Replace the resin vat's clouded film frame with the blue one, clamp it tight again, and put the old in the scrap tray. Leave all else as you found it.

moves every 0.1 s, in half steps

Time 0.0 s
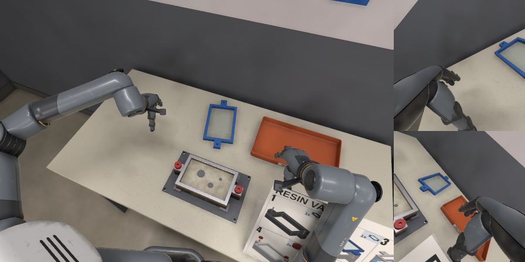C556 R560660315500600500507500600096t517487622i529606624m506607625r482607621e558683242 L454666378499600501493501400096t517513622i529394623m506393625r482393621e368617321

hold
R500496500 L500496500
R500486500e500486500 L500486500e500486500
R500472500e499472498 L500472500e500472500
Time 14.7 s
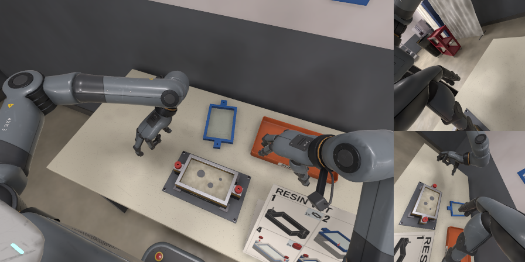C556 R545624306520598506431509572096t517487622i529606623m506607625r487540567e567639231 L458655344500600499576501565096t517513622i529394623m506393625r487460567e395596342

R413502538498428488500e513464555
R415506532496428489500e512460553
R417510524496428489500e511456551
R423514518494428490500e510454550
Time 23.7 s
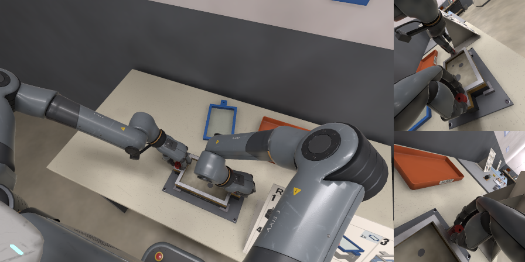C556 R529688314500600500600500497017t517529623i525562624m506564624r487542557e547572282 L475688336500600501402500522017t517471623i525437624m506436624r487458557e378590337

R499500498500444500500 L502500499500444500500
R499500498500440500500t503528489i499487495m500486494r500501500e509482483 L500500500502438499500t503477492i499512496m500510496
R499500498500436500500t503530487i499485494m500484493e526492474 L502500499502434499500t504472490i499514495m500512495
R499500498500418500500e546496456 L502502499500416500500t504471488i499515494m500513494
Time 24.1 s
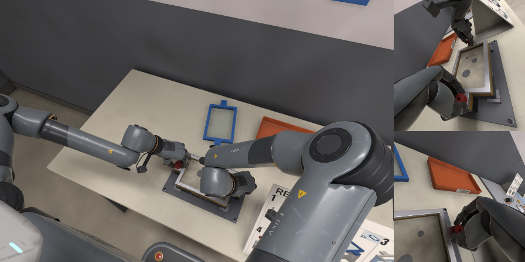C556 R529688313500600500591500541017t517529623i525561624m506564624r486543556e549568278 L476688336500600501403500478017t517471623i525437625m506436624r486458556e368607332

R499502498500400500500e555492439 L503502501500398500500
R499502498500406500500e559500430 L501500502502402499500
R501500497500424500500e561510424 L501500502502422499500
R502500499501456502500 L502500503501454502500
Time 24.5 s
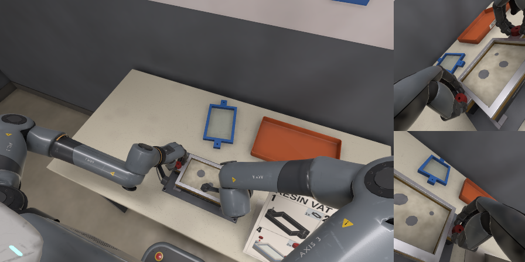C556 R528688313501600500546500589017t517529623i525561624m506564624r486543556e561568264 L476688336501600501438501421017t517470623i525437624m506436624r486458556e371623330

R502500499501484502500 L501500502
hold
L499500503500500500500
Rt502525491i499488496m500487494 Lt504475490i499514495m500512495
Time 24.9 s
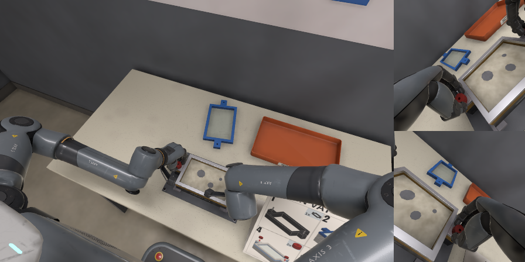C556 R528688312500600500539500592017t517529623i525561624m506564624r486543556e563568262 L476688336500600501444501417017t516471623i525437624m506436624r486458556e373624330

Rt502517495i499492498m500491497 Lt503478492i499512496m500510496
R501500502500502500500t500507498i500497499m500496499e508508493 Lt501491498i500505499m500504499
R501498502500504500500t500499500i500500499m500500499e512512489 L499498503501502502500t499500500i500499500m500499500
R500498500500506500500i500501500m500501500e510512490 L498496501501506502500t500501500i500499500
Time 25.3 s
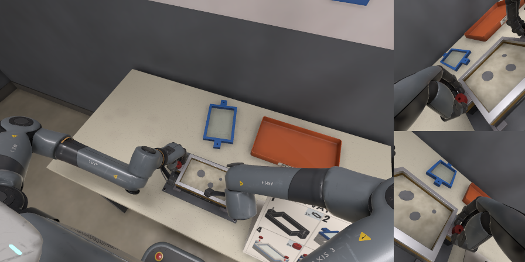C556 R528688313500600500541500591020t517527623i525562624m506565624r486543556e564569261 L476687336500600501444501417019t516472623i525437625m506436624r486458556e373624330

R500496500500514500500t500499500i500501500m500502500e505512497 L498496501500514500500t500501500i500498500m500498500
R501496502500550500500t500499500i500502500m500502500 L500498500498552501500t500501500i500498500m500498500
R501498502500590500500t500496500i501506500m500505500r500500501 L499500498498590501500t500504500i500495500m500495500r500500501
R500500500500602500500t500490500i501512500m500510500r500499505 L496500500499602498500t500511500i501489500m500489500r500501505
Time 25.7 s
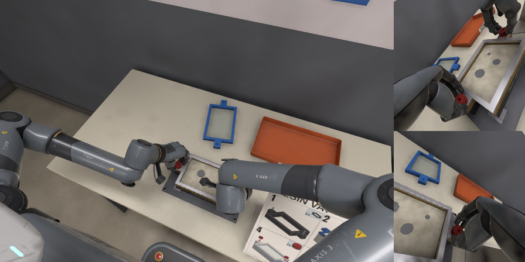C556 R529687313500600500571500570025t517525623i525565624m506568624r486543557e563574265 L476687336499600501417500444025t517475623i525434625m506433624r486457557e368617330

R499500503500598500500t500488500i501512500m500510500 L497498502499598498500t500511500i501489500r500503506e501412518
R501500502500586500500t500493500r500499505 L500496500499588498500t500507500m500493500r500502507
R502502499498566501500r500499505 L501496502499568498500r500501505
R503502498498554501500 L500498500498554501500r500500504
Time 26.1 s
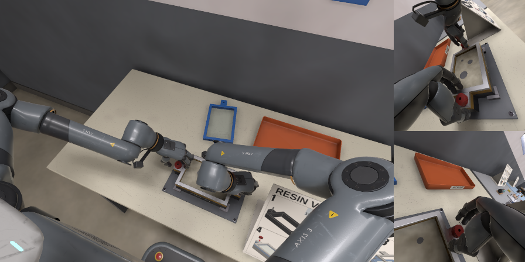C556 R529688314500600500599500514046t517515623i526577624m506578624r487541563e560582273 L475687336501600501400501504045t517485623i526423625m506423624r487460564e371599334

R502500499500550500500i500501500r500499503 L498498501498548501500i500499500e550438520
R500500500500548500500r500499502 L499498503500548500500e535480513
R500500500499554498500e492516514 L500500500500556500500
R501500502500564500500e487508517 L499500498499566503500
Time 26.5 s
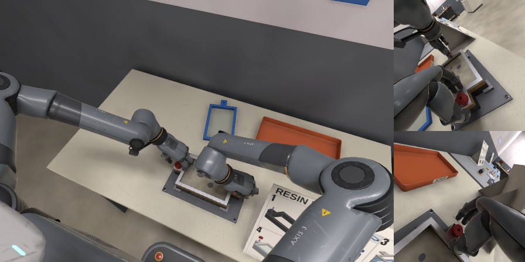C556 R530687313500600500597500475046t517515623i526578624m506578624r487540566e558587276 L475687336501600501409501541046t516485623i526422625m506422624r487460567e379593338

R500500500500568500500 L499498498498572501500
R502500499500580500500 L501500497498584501500
R502500499500600500500 L501500497498600501500
R502502499500610500500 L500500500499610503500e587532515
